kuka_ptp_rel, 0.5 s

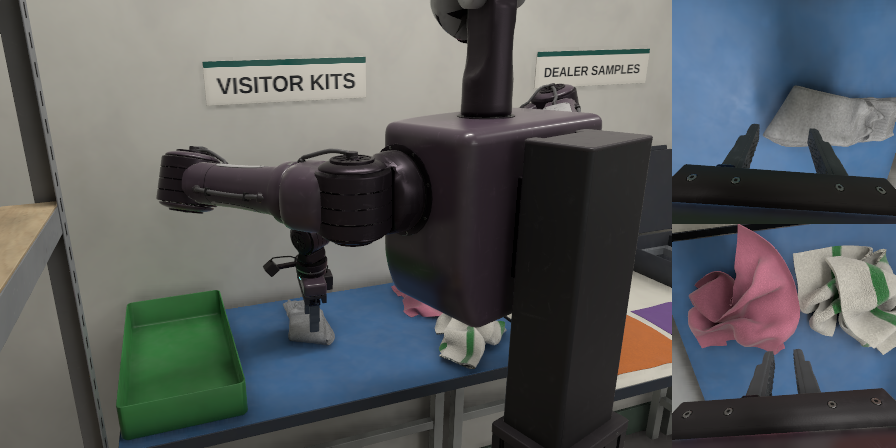R joints 110 56 -121 119 -72 3 78, 409 -240 130, 0 0 -100, -95 30 0, 22. L joints 90 27 -109 103 -66 -12 52, 460 62 68, 15 -6 -99, 91 -37 16, 58. Torso joints 747. Base. Camera -468 620 628, 79 -54 -30, -57 -82 -3

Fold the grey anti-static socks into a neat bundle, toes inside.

R: PTP_REL {A1 0.02, A2 0.03, A3 0.01, A4 0.08, A5 -0.01, A6 -0.03, A7 0.05}
L: PTP_REL {A1 -5.40, A2 -2.86, A3 -2.50, A4 -7.00, A5 4.97, A6 -2.56, A7 -4.36}
L: GRIP(51.6)
